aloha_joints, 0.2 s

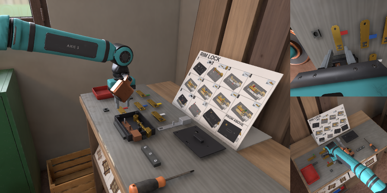R joints -8 6 100 0 73 96, 706 96 66, 0 0 -100, 100 3 0, 36. Camera 464 -708 478, 37 84 -41, 92 -40 0
[-0.147, 0.111, 1.750, 0.003, 1.278, 1.682, 0.33]

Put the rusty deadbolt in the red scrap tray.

[-0.070, 0.091, 1.764, 0.003, 1.285, 1.606, 0.33]
